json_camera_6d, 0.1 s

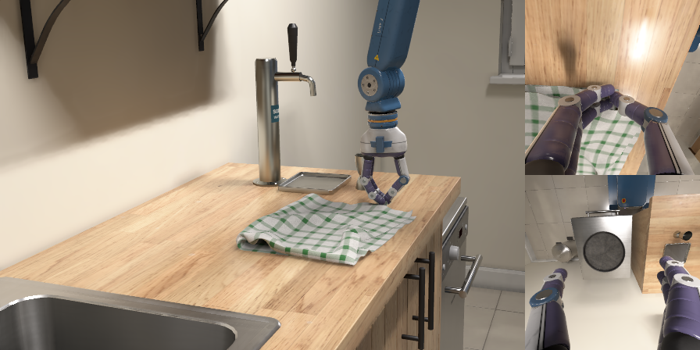R 375 -466 1904, 4 97 23, -40 23 -89, 126, tips 0 -75 146, 12 74 147, -12 74 147. L 252 45 1500, 7 97 22, 94 1 -35, 0, tips 0 4 143, 12 -5 145, -12 -6 145. Camera 1340, -4 -97 -23
{"right": {"position": [0.375, -0.466, 1.904], "rotation": [0.914, 0.060, -0.402, -0.405, 0.228, -0.885], "gripper": 0.126, "thumb": [0.000, -0.075, 0.146], "index": [0.012, 0.074, 0.147], "middle": [-0.012, 0.074, 0.147]}, "left": {"position": [0.252, 0.045, 1.500], "rotation": [0.343, -0.234, 0.910, 0.937, 0.009, -0.350], "gripper": 0.000, "thumb": [0.000, 0.004, 0.143], "index": [0.012, -0.005, 0.145], "middle": [-0.012, -0.006, 0.145]}}

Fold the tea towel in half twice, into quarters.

{"right": {"position": [0.375, -0.466, 1.904], "rotation": [0.913, 0.060, -0.402, -0.405, 0.228, -0.885], "gripper": 0.126, "thumb": [0.000, -0.075, 0.146], "index": [0.012, 0.074, 0.147], "middle": [-0.012, 0.074, 0.147]}, "left": {"position": [0.252, 0.045, 1.501], "rotation": [0.343, -0.233, 0.910, 0.937, 0.010, -0.350], "gripper": 0.022, "thumb": [0.000, 0.021, 0.145], "index": [0.012, -0.019, 0.146], "middle": [-0.012, -0.020, 0.146]}}
